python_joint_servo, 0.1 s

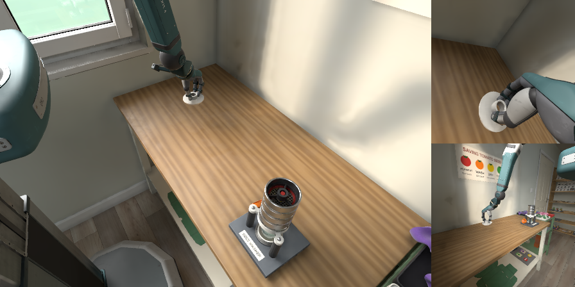R joints -34 74 90 -20 0, 538 336 141, -1 0 -100, 83 55 -1, 21, tips 15 26 124, 21 62 125, 4 61 125. Torso joints 938. Camera 259 -436 718, 30 62 -72, 90 -43 0
arm.servo_j([-0.587, 1.290, 1.566, -0.354, -0.001])
arm.gripper.move(0.021)
arm.move_thumb(0.015, 0.026, 0.124)
arm.move_index(0.021, 0.062, 0.125)
arm.move_middle(0.004, 0.061, 0.125)
torso.move(0.938)

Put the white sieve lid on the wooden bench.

arm.servo_j([-0.660, 1.322, 1.537, -0.356, -0.005])
arm.gripper.move(0.006)
arm.move_thumb(0.016, 0.038, 0.122)
arm.move_index(0.020, 0.055, 0.123)
arm.move_middle(0.004, 0.057, 0.124)
